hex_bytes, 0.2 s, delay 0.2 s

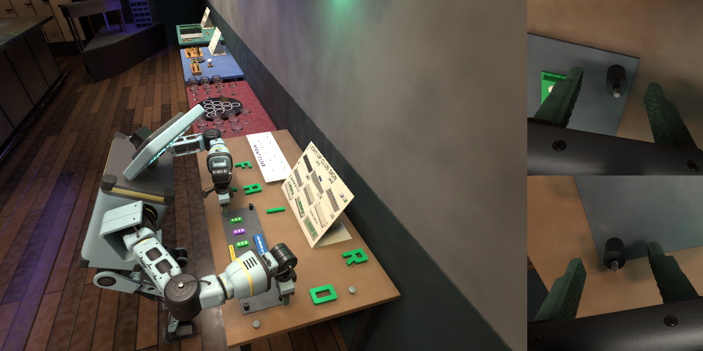R 47 973 546, 1 100 0, -27 0 96, 60. L -204 974 974, -1 100 0, -26 0 97, 60. Base. Camera 1018, -1 62 78, 100 2 0

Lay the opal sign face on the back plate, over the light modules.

7CE94375D7FE7DF6F974D7B19B27648037C492D750800800800
